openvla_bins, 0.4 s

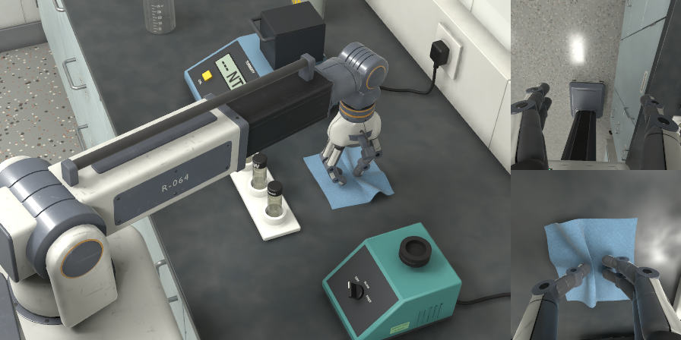R 172 3 1557, 0 70 72, -96 21 -20, 16, tips 0 -17 145, 12 17 146, -12 17 146. L -533 -246 1453, -1 70 72, 93 -26 26, 126, tips 0 75 145, 12 -74 147, -12 -74 147. Camera 1134, 1 -70 -72

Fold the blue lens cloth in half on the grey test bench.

133 127 129 128 128 128 9 128 132 128 128 124 128 128 124 128 128 128 128 128 128 128 255 128 128 128 128 128 128 128 128 128
